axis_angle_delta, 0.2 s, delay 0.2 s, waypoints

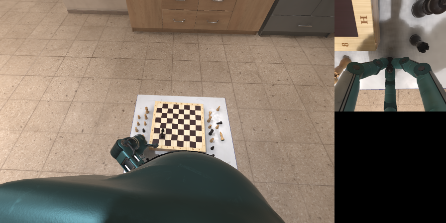R 279 243 423, 1 -1 -100, -97 25 -1, 5, tips 0 -13 153, 10 6 153, -8 4 152. Camera 94 23 1264, 48 17 -86, 34 -94 0

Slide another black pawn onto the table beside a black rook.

position: 0.0 0.0 -0.3; rotation: 0.50 0.24 0.83 0.4; gripper: 0.7; thumb: 0.0 -0.1 0.0; index: 0.1 0.1 0.0; middle: -0.2 0.1 0.0
